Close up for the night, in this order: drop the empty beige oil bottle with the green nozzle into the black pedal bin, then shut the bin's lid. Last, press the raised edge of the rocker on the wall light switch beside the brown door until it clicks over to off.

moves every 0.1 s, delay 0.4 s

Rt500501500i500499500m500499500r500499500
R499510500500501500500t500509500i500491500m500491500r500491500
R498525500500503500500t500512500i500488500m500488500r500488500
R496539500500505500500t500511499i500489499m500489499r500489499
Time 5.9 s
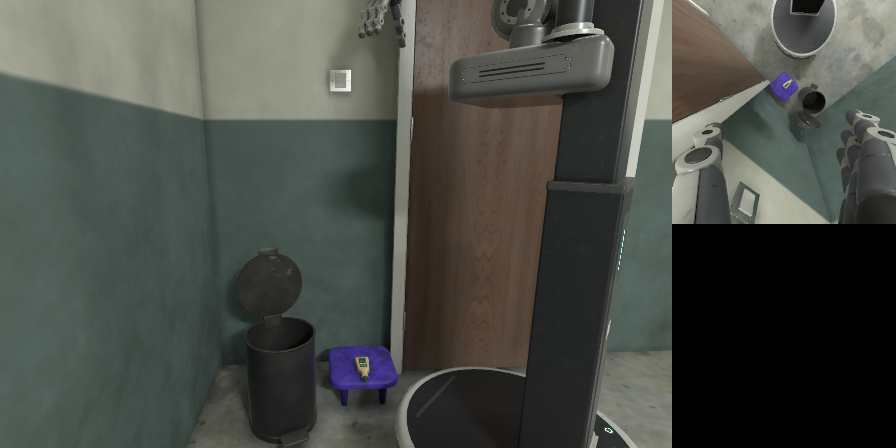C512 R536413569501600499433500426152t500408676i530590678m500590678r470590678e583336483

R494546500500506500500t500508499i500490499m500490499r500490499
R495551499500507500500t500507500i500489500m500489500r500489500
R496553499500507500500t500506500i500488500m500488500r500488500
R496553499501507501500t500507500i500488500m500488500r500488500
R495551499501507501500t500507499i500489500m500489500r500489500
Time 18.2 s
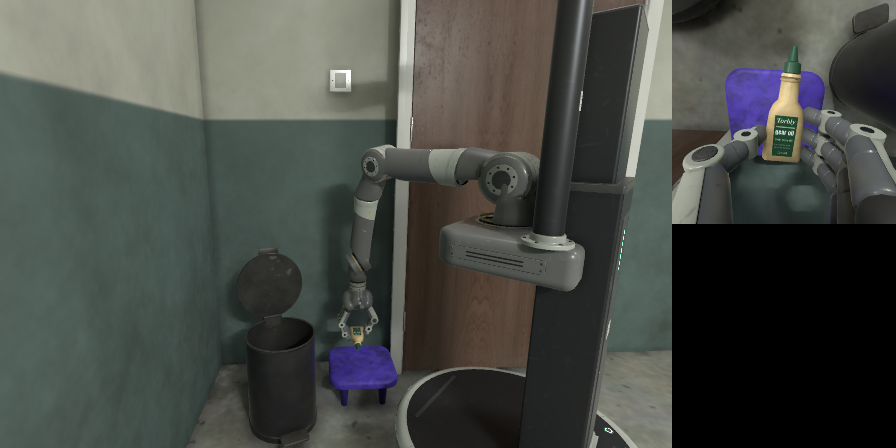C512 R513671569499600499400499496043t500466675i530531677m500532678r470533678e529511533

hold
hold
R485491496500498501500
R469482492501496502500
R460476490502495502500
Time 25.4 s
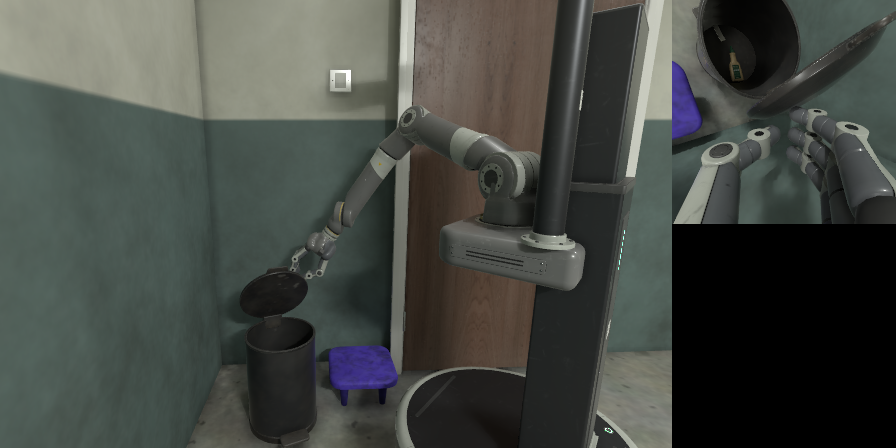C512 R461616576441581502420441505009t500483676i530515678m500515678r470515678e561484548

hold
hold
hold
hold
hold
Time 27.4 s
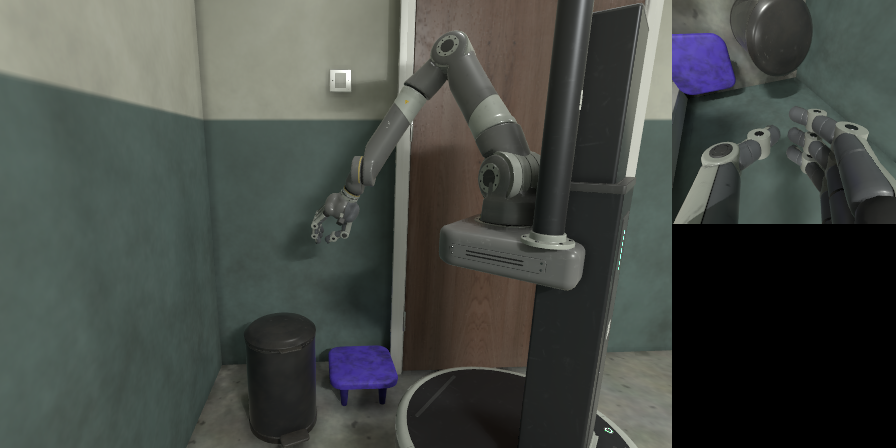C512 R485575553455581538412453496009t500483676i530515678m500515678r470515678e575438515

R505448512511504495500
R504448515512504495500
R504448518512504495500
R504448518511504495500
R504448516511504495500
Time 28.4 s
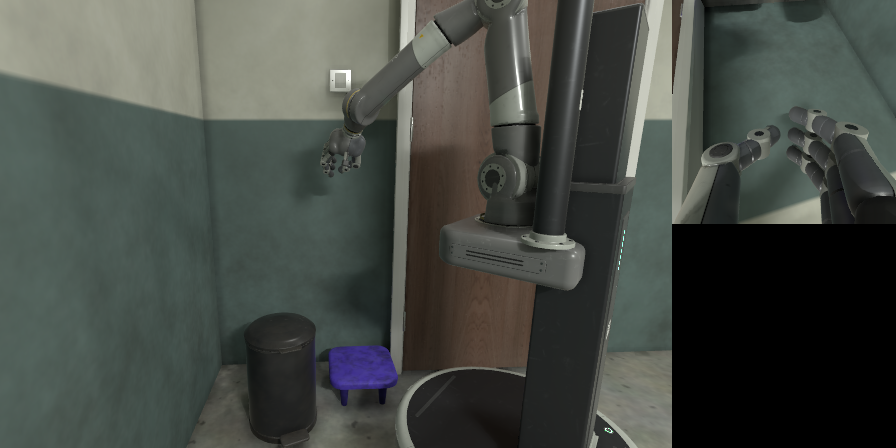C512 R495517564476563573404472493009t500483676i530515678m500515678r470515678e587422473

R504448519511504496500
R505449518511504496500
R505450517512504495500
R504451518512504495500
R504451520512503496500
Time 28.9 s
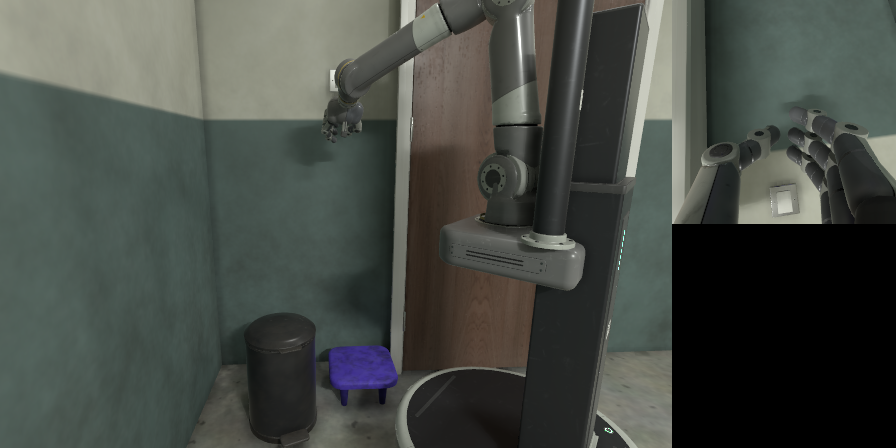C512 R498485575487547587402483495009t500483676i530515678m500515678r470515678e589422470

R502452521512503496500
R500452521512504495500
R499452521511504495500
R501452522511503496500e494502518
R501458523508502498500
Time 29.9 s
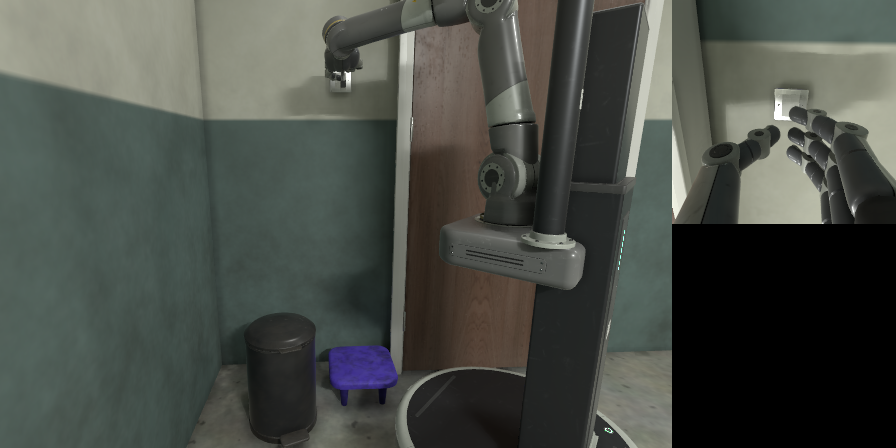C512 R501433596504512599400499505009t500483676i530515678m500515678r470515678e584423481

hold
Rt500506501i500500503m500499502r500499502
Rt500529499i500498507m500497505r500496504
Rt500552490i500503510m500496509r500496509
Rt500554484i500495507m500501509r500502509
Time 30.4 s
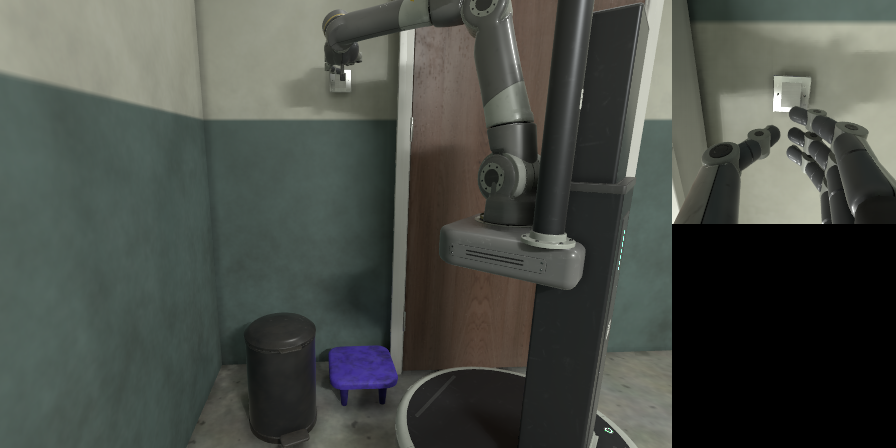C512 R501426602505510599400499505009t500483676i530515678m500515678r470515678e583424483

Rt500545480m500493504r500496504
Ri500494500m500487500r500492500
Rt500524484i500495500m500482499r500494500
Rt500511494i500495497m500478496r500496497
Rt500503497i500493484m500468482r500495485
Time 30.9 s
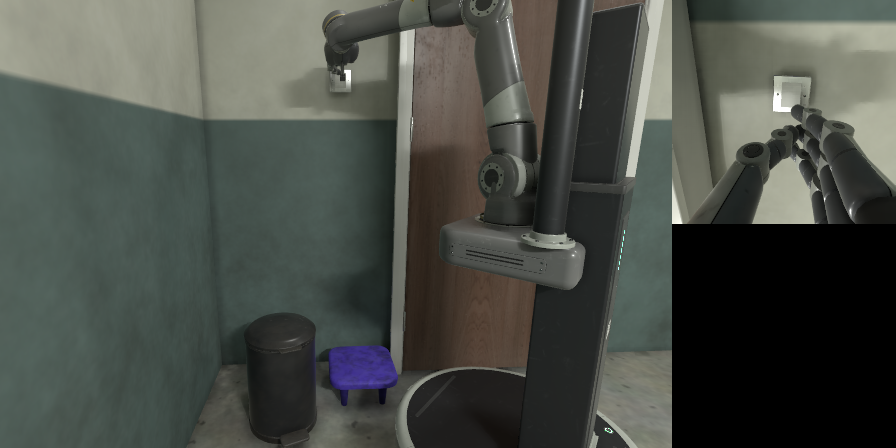C512 R501426602504510599400499505000t500514678i530518688m500529690r470515688e583424483

Rt500487501i500497463m500468460r500497463
Rt500478502i500508453m500477447r500508455
Rt500478504i500513463m500475452r500512465
Rt500478507i500511481m500472458
Rt500489502m500487478r500506495
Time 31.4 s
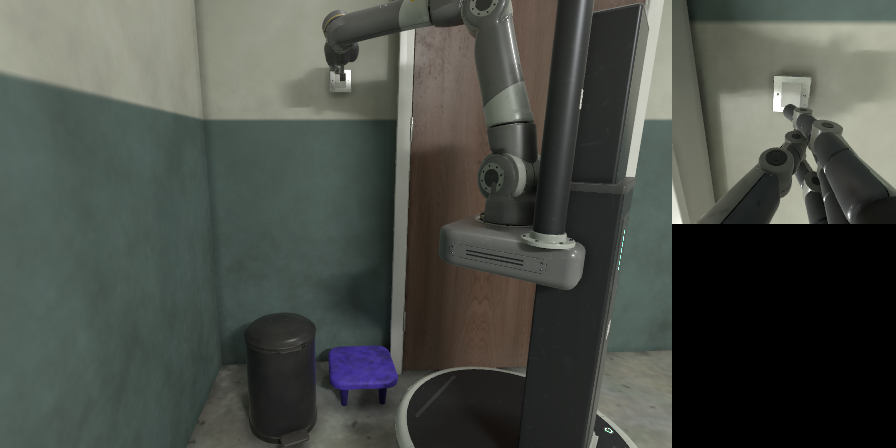C512 R501426602504510599400499505000t500524674i530504684m500537690r470505683e583424483

Rt500492501i500503497m500499493r500503496
R500500502m500500497r500502496
R501503514t500496501i500501499
R502507529
R503511539
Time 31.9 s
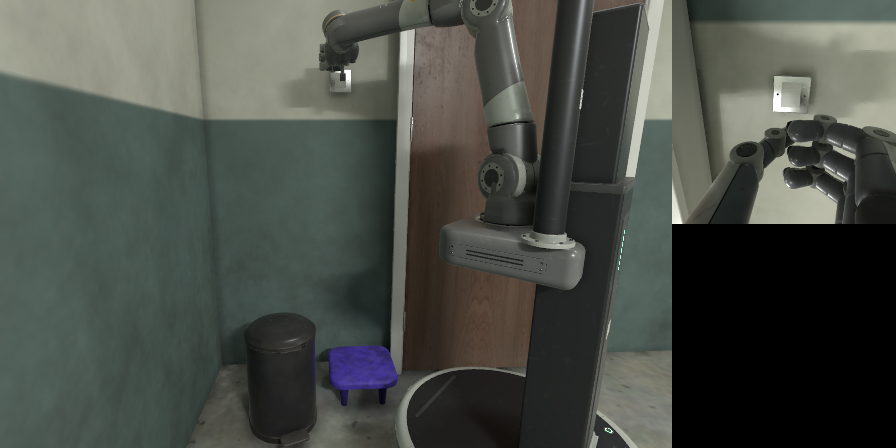C512 R501426602504510599400499505000t500506675i530513634m500514635r470512636e583424483

R504511540
R502508535
R500505528
R499503520
R500501514
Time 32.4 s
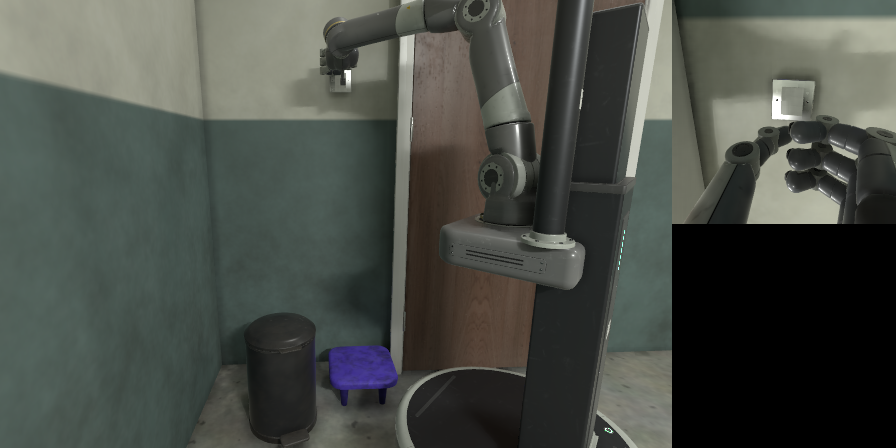C512 R502429613505511599400499505000t500500676i530514632m500514632r470514632e581426490

R500500510
R500501508
R500501506
R500501504
R500501492
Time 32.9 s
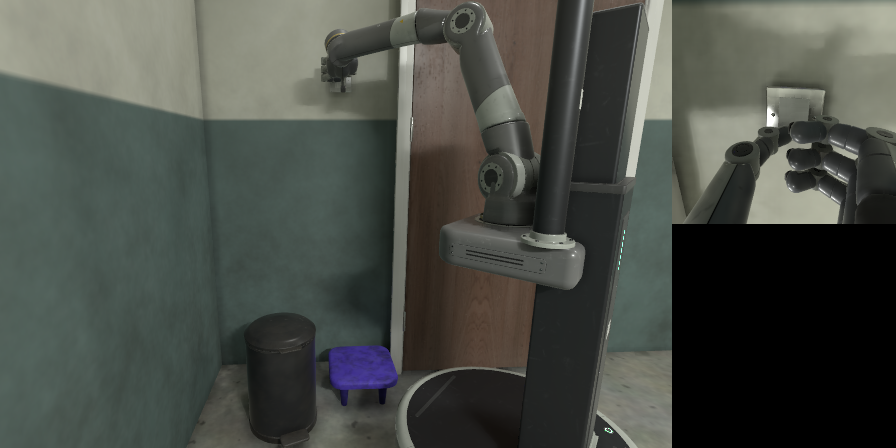C512 R502432627505510599400499505000t500500676i530514632m500514632r470514632e578429499

R501500477t500499501
R502498458
R502498446
R502500447
R502502454
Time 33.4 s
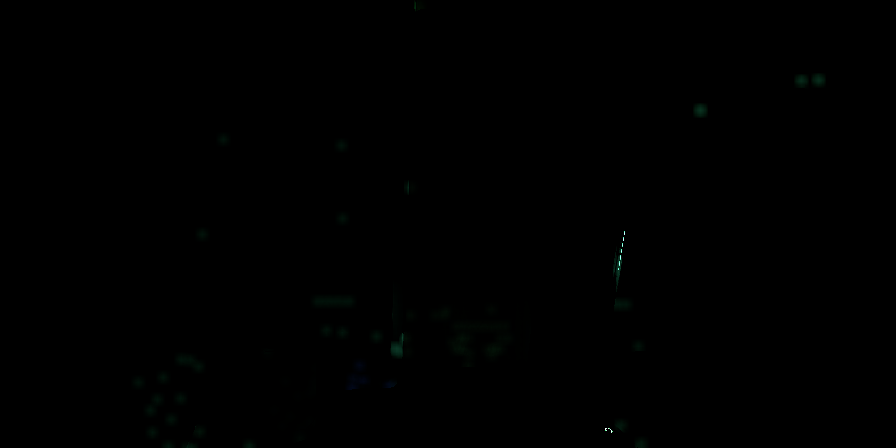C512 R502432627504510599400499505000t500500676i530514632m500514632r470514632e578429499

R501502472
hold
hold
hold
hold
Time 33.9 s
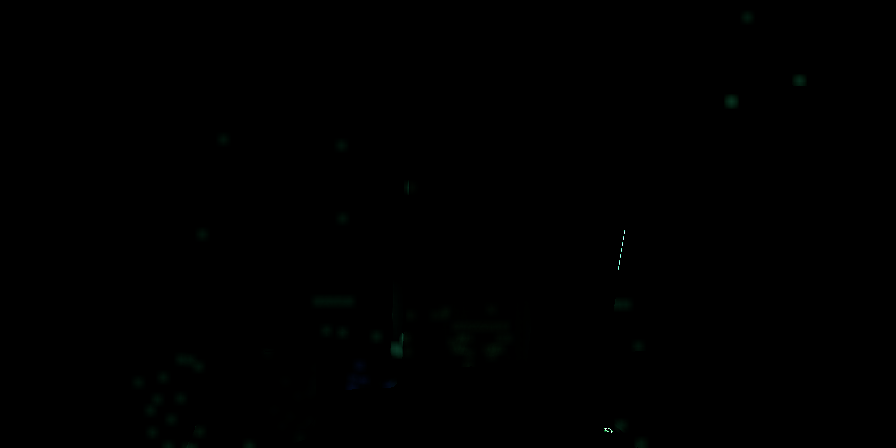C512 R503432602504509599400499504000t500500676i530514632m500514632r470514632e584423481

hold
Rt500497502i500501504m500501504r500501504
Rt500477508i500510523m500510523r500510523
Rt500450510i500537543m500537543r500537543
Rt500423501i500565540m500565540r500565540
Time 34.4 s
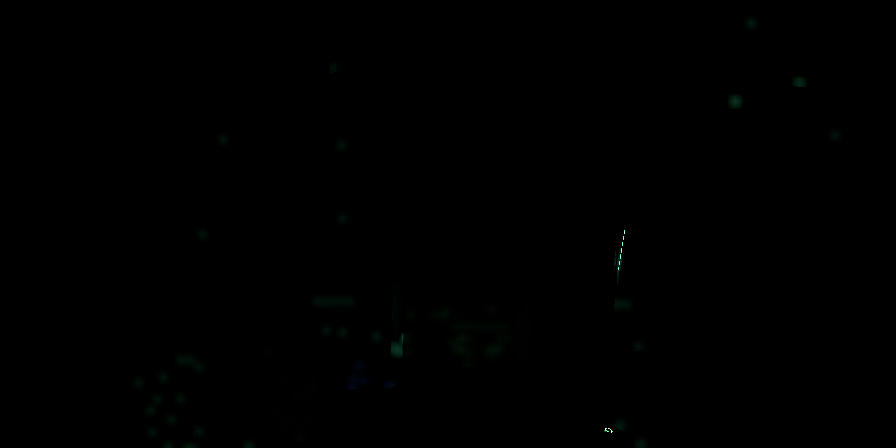C512 R503432599504510599400499505000t500500676i530514632m500514632r470514632e585423480

Rt500428493i500560522m500560522r500560522
R500500499t500450490m500536504r500536504
Ri500513498m500514498r500514498
Ri500507498m500507498r500507498
Rt500496498
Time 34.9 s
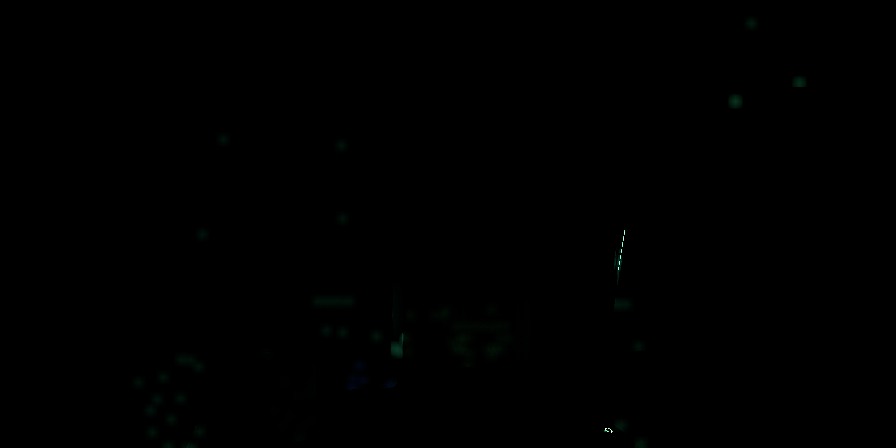C512 R503432599504510599400499505096t500444686i530563680m500564680r470563680e585423480

hold
hold
hold
hold
hold
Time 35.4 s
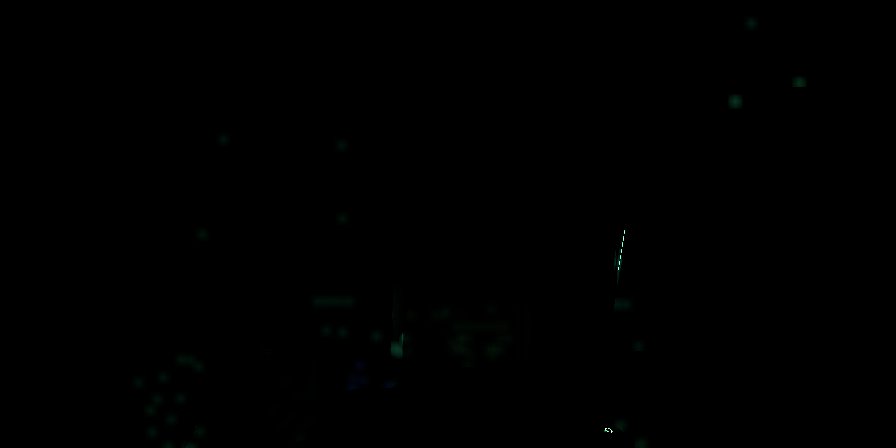C512 R503432599504510599400499505152t500409677i530589678m500589678r470589678e585423480

hold
hold
hold
hold
hold
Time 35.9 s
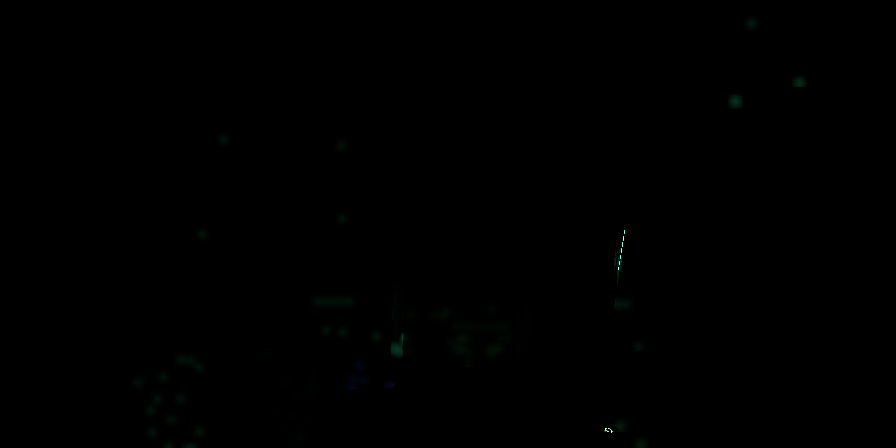C512 R503432599504510599400499505152t500407676i530590678m500590678r470590678e585423480

hold
hold
hold
hold
hold
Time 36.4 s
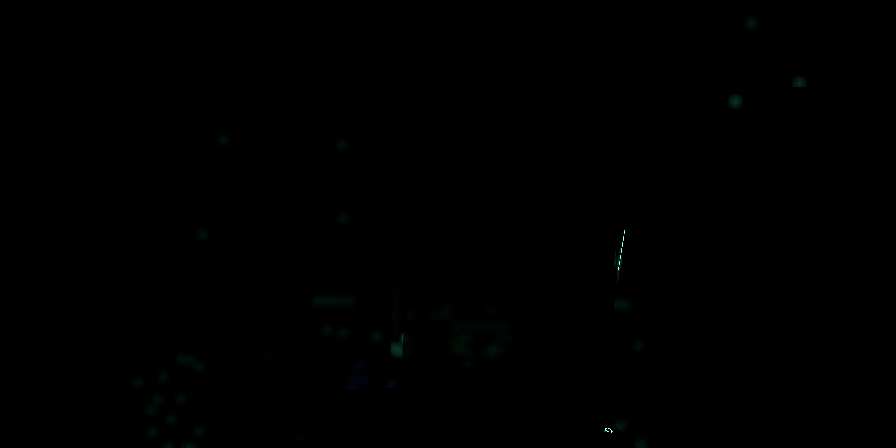C512 R503432599504510599400499505152t500407676i530590678m500590678r470590678e585423480

done
